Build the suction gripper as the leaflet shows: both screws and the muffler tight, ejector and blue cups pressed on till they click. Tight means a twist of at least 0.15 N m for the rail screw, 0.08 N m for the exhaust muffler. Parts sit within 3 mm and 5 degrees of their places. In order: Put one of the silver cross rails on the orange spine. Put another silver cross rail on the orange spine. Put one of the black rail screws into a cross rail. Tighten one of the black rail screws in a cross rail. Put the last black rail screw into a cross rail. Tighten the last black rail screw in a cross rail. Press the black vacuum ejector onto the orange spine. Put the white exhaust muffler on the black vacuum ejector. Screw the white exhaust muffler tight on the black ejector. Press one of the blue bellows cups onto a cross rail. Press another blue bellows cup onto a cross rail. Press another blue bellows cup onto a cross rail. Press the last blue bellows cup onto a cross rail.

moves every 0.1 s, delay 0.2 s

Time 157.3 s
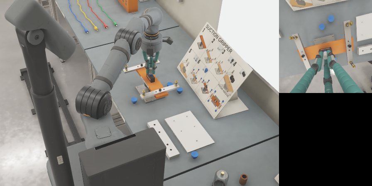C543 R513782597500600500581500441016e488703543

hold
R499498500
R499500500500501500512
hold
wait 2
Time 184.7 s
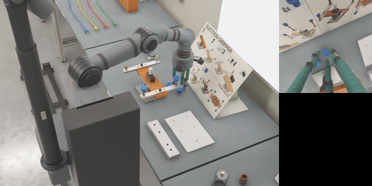C543 R551808597500600500565500424040e506716564

R500506500
R500502500
hold
R500499500500500500487
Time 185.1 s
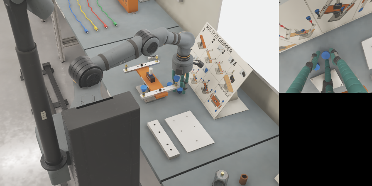C543 R551812597500600500565500424040e506719564

R500500500
hold
hold
hold
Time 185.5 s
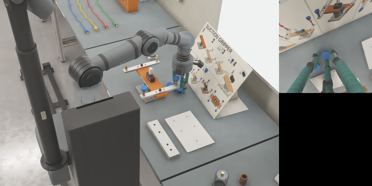C543 R551812597500600500565500424032e506719564

hold
R500492500
R500482501
R495469506500498500500
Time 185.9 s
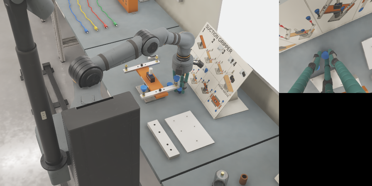C543 R551812597500600500565500424029e506719564

R489460512500495500500
R480457521500494500500
R474460528499494500500
R470465533499494500500
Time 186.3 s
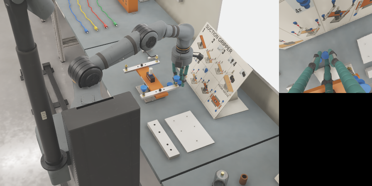C543 R549800600500600501567500426028e504711565

R470470534500495501500
R468472536500495501500
R468475536500494500500
R470481533500495500500
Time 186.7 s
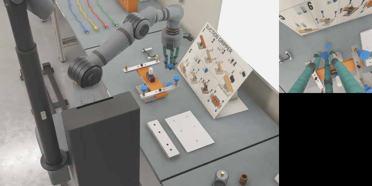C543 R536784614501600500574500432028e496702571

R475487528500496501500
R485498518
R494508508
R498507503
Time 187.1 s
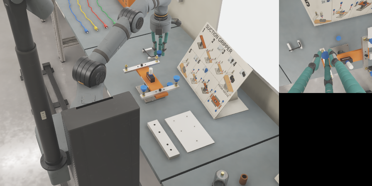C543 R523775628501600500578499438028e491701579

hold
R500500500
hold
hold
